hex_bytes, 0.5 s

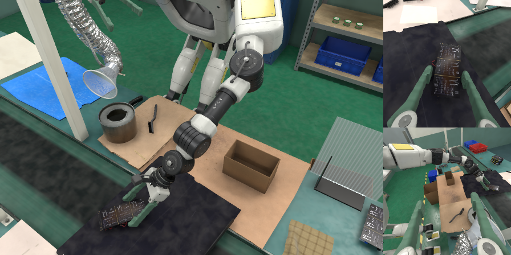R -235 484 1003, 69 50 -53, -62 2 -78, 124. L -196 875 470, -63 74 -22, -33 0 94, 79. Camera 1658, 0 72 69, 100 0 0

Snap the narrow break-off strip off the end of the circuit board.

7FC8018107F17E18010008318087BB8018007FF8A5
